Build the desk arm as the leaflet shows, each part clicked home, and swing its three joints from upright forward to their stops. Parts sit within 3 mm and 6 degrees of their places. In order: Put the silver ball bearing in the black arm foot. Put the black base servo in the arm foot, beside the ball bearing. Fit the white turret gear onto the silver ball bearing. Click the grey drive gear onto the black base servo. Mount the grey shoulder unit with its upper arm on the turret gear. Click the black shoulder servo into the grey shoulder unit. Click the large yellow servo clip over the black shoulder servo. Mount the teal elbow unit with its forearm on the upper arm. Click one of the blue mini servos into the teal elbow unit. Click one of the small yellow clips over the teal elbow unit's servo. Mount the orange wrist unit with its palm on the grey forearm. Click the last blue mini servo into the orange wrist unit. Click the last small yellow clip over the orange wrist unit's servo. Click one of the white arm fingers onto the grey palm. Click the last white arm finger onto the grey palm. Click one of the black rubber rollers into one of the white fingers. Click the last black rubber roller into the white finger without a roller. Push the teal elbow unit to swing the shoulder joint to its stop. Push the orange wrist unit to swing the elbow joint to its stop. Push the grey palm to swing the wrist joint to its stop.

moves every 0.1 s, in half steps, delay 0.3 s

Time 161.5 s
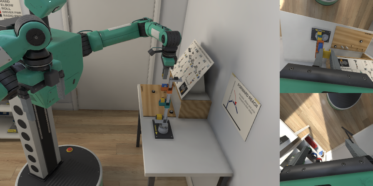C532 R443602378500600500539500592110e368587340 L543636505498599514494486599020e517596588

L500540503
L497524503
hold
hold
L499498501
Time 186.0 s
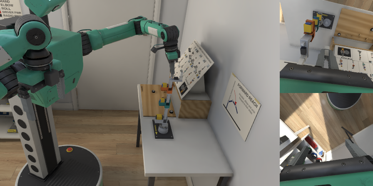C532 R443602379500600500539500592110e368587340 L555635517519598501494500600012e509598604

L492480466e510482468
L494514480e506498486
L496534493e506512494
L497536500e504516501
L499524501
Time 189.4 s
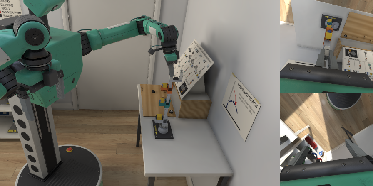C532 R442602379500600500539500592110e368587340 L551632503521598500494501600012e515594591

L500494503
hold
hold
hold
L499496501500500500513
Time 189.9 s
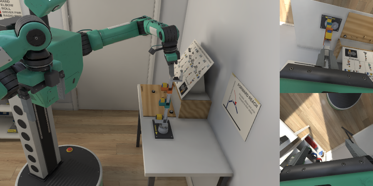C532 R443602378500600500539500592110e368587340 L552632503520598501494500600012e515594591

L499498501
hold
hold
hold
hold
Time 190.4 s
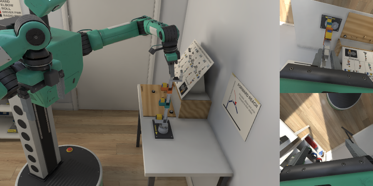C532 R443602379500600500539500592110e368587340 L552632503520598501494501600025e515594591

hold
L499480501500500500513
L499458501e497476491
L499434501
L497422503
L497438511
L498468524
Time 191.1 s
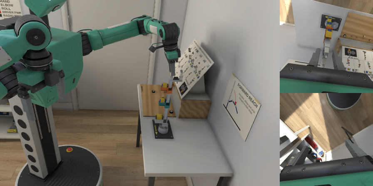C532 R443602379500600500539500592110e368587340 L552628503520598501494501600038e515592590

L501506547
L504536566
L509564578
L514582579501500499500e471544568
L518594572e473544558
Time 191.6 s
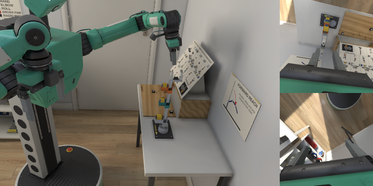C532 R443602378500600500539500592110e368587340 L552617508520598501494500600038e513589593

L521600564e474546551
L524604558499500499500e477548542
L524604552e480542534
L522606551501502499500e481538530
L525606548e486532520
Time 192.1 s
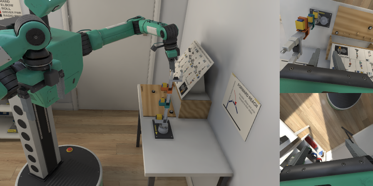C532 R442602379500600500539500592110e368587340 L556639527520598501494500600038e506601609

L525608545
L527606541
L524604538
L522606537
L518604530e503524497
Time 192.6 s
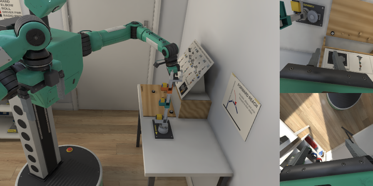C532 R443602379500600500539500592110e368588340 L564669540521598501495500600038e501611617

L514602520
L508596511500500497500
L501588504
L499566501
L499546501
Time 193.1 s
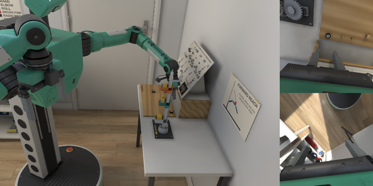C532 R443602379500600500539500592110e368587340 L570697548521598501495500600038e501618617

L499522501
hold
hold
hold
hold
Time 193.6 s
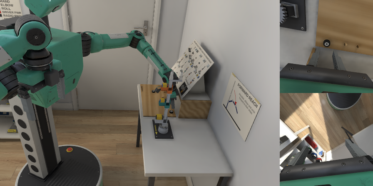C532 R443602379500600500539500592110e368587340 L571714549522598501494500600038e503624614

L499498499
L497498497
hold
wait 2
L499512501
L499528501e507504490
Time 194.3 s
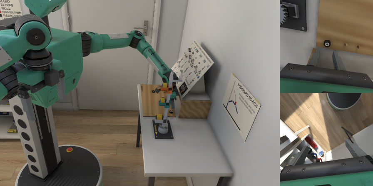C532 R443602379500600500539500592110e368587340 L570714548522598501494500600038e503624614

L497544503
L499548501
L496540501
L497524500
L497510500
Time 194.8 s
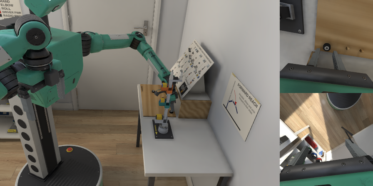C532 R443602379500600500539500592110e368587340 L570721549522598501494500600038e504626613

hold
hold
L499498501500502500462
hold
hold
hold
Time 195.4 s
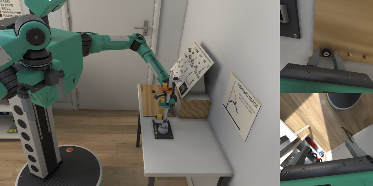C532 R443602379500600500539500592110e368587340 L570726549522598501494500600038e505628611

hold
hold
L500478500
L500454500
L499424499
L496402499e489462520
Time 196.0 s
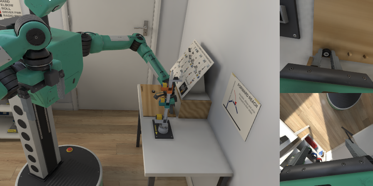C532 R443602379500600500539500592110e368587340 L570726549522598501495500600024e505628611

L499386499500498500500
L499380496
L499378493
L497380491
L496380487e499466501
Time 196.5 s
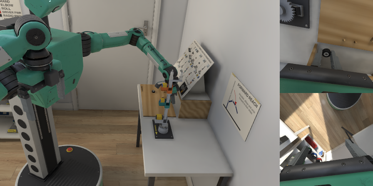C532 R443602379500600500539500592110e368587340 L570702548522598501495501600024e501621616

L496380482e506462492
L495384469e514466483
L493390456e523470472
L492392446e527462465
L490396439
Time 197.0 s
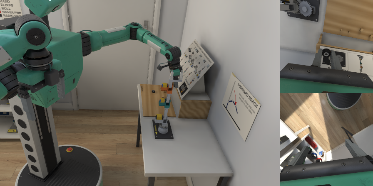C532 R443602379500600500539500592110e368587340 L570670545522598501495500600024e500612618

L490396436
L491398433
L489400429499500501500e531456441
L486404426e530450434
L488412422e529452429
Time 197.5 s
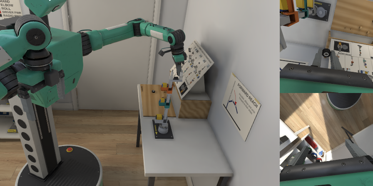C532 R443602379500600500539500592110e368587340 L567642529522598501495500600024e506603609

L486426421e529458424
L488454431e523470435
L490482448500500500500
L496508473
L499524493
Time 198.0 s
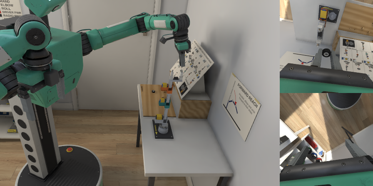C532 R443602379500600500539500592110e368587340 L564619509521598501495500600024e514590592

L499518501
L497506503
hold
hold
hold
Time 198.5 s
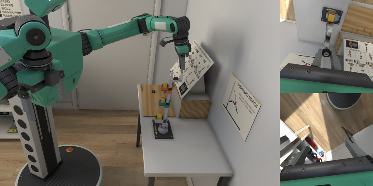C532 R443602379500600500539500592110e368587340 L564622503521598501495500600024e516590586

hold
hold
L499500504
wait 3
L499500501
L499504499499500501500
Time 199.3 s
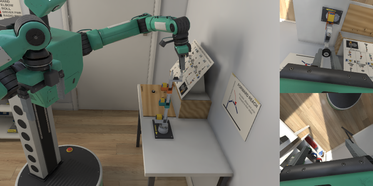C532 R443602379500600500539500592110e368587340 L564622504521598501495500600024e516590586

L499508499
L499508501
L497510503
L497510503
hold
hold
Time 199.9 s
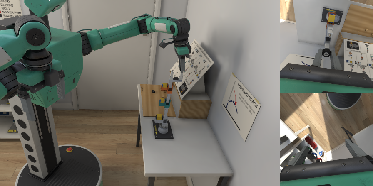C532 R443602379500600500539500592110e368587340 L564624503520598500495501600024e516591586

hold
L497504503
L497508503
L497514503
L497516503
L497520503
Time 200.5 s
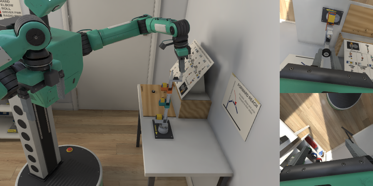C532 R443602379500600500539500592110e368587340 L564626503520598500495501600024e516592587

L497524503
L496524501
L496522501
L497508503
L497496503
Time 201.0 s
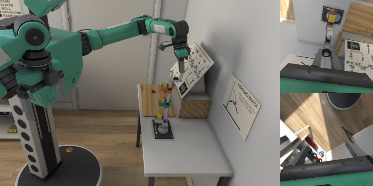C532 R442602379500600500539500592110e368587340 L564627503522598500495501600024e516593588

L497494503
hold
hold
hold
L497496503500500500513
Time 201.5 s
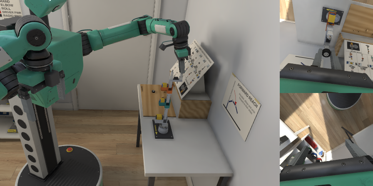C532 R443602378500600500539500592110e368587340 L564627503520598500495501600024e516593587

L497498503
hold
hold
hold
hold
